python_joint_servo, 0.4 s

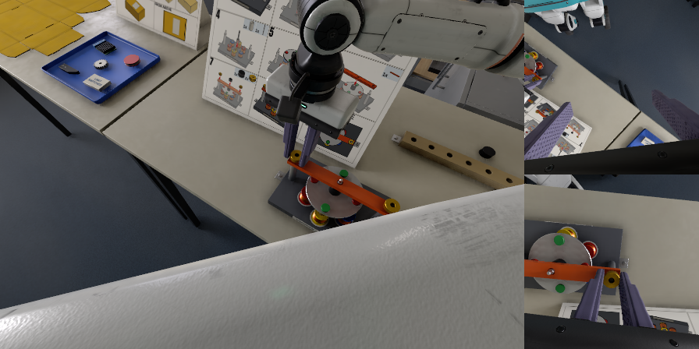R joints 80 42 -79 118 85 -97 126, 383 -147 115, 0 0 -100, 76 64 0, 25. L joints 143 31 -102 76 -48 116 -129, 397 190 483, 0 0 -100, 0 100 0, 128. Torso joints 406. Base. Head -14 60. Camera 135 -15 508, 49 -12 -87, -24 -97 0
right.servo_j([1.390, 0.724, -1.387, 2.066, 1.487, -1.689, 2.195])
right.gripper.move(0.025)
left.servo_j([2.504, 0.541, -1.780, 1.333, -0.836, 2.020, -2.260])
left.gripper.move(0.128)
torso.move(0.406)
base.move(0.000, 0.000, 0.000)
head.move(-0.237, 1.047)

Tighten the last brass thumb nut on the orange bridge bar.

right.servo_j([1.379, 0.715, -1.372, 2.060, 1.481, -1.706, 2.878])
right.gripper.move(0.035)
left.servo_j([2.504, 0.540, -1.780, 1.332, -0.836, 2.021, -2.260])
